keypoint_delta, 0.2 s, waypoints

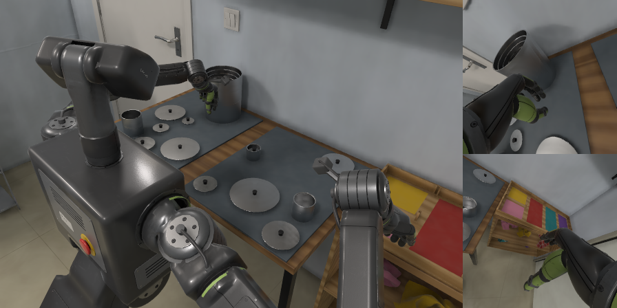R 283 541 453, 0 100 0, 86 0 50, 96, tips 15 -12 123, 21 106 124, 4 106 125, -13 107 122, -28 104 102. L -65 677 1230, 0 100 -1, -30 0 -95, 18, tips 15 -30 125, 24 -63 126, 6 -64 125, -10 -40 66, -21 -39 59. Base. Camera 1611, 1 59 81, 100 -2 0

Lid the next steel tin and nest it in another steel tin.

R500500500 L462510538502500504497500496t500499500i500500500m500500500r500500500l500500500 B500500500
